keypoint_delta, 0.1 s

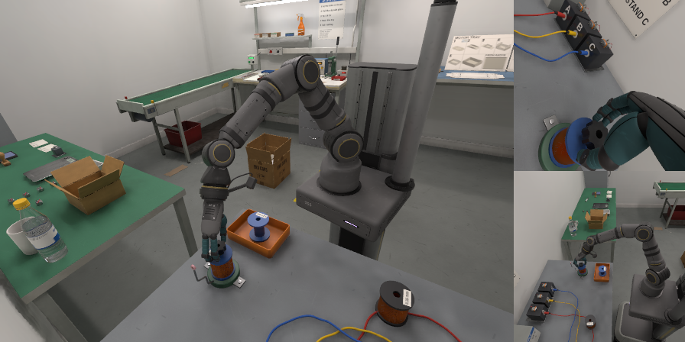R -124 446 415, 0 100 3, -26 3 -97, 41, tips 13 12 104, 20 65 105, 5 66 105. Base. Camera 539, -4 51 86, 100 8 0

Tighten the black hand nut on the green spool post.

R498496503464503487537499500t500500500m500499500 B500500500
